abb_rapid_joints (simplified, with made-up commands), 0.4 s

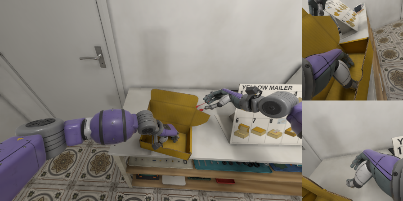R joints 85 69 -70 101 79 -26 58, 578 -222 954, 14 71 -69, 98 -20 -1, 40, tips 15 19 124, 21 74 126, 4 75 125, -13 75 122. L joints 84 27 -87 96 53 -46 15, 461 -55 782, -3 -1 -100, -49 87 0, 56, tips 15 -11 125, 21 -83 125, 4 -82 125, -13 -82 122. Torso joints 425. Base. Camera 173 6 1314, 74 6 -67, 8 -100 0
T_ROB_R: MoveAbsJ [84.9,68.7,-70.4,101.3,79.2,-26.2,58.1], v10, fine, tool0;
T_ROB_R: g_MoveTo 40.5;
T_ROB_R: Set_thumb [14.7,19.1,124.1];
T_ROB_R: Set_index [21.1,74.3,125.6];
T_ROB_R: Set_middle [3.6,74.7,125.3];
T_ROB_R: Set_ring [-12.6,75.0,121.6];
T_ROB_L: MoveAbsJ [83.9,26.5,-87.0,96.2,52.8,-45.5,14.6], v10, fine, tool0;
T_ROB_L: g_MoveTo 56.0;
T_ROB_L: Set_thumb [14.9,-11.3,124.7];
T_ROB_L: Set_index [21.2,-82.7,125.0];
T_ROB_L: Set_middle [4.0,-81.8,125.4];
T_ROB_L: Set_ring [-12.5,-82.5,121.7];
Set_torso [425.1];
Set_base [0.0,0.0,0.0];

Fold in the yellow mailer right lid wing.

T_ROB_R: MoveAbsJ [80.3,66.4,-71.8,98.2,76.1,-20.8,57.3], v150, fine, tool0;
T_ROB_R: Set_thumb [14.4,18.7,124.6];
T_ROB_R: Set_index [21.0,75.0,125.5];
T_ROB_R: Set_middle [3.6,75.5,125.7];
T_ROB_R: Set_ring [-12.7,74.9,121.7];
T_ROB_L: MoveAbsJ [82.0,25.6,-87.5,93.2,51.7,-43.0,13.4], v40, fine, tool0;
T_ROB_L: g_MoveTo 56.2;
T_ROB_L: Set_thumb [14.8,-11.5,124.7];
T_ROB_L: Set_index [21.2,-82.1,125.0];
T_ROB_L: Set_middle [4.2,-82.3,125.4];
T_ROB_L: Set_ring [-12.5,-82.6,121.7];
Set_torso [424.0];
